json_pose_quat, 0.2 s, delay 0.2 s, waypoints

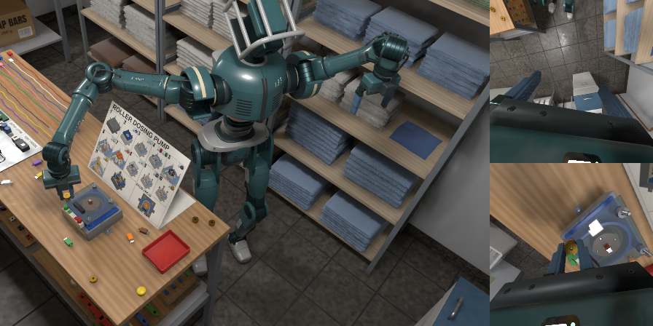R 118 -695 976, 0 0 -100, 6 100 0, 22. L 397 232 1390, 0 0 -100, 0 100 0, 110. Base. Camera 1167 -654 2206, -59 36 -72, 40 91 12
{"right": {"position": [0.118, -0.695, 0.976], "rotation": [0.001, -0.030, -1.000, 0.002], "gripper": 0.022}, "left": {"position": [0.397, 0.232, 1.390], "rotation": [0.001, 0.001, -1.000, 0.000], "gripper": 0.110}, "base": [0.000, 0.000, 0.000]}

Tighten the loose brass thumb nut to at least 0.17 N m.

{"right": {"position": [0.118, -0.694, 0.975], "rotation": [0.002, -0.191, -0.982, 0.002], "gripper": 0.013}, "left": {"position": [0.398, 0.232, 1.390]}}
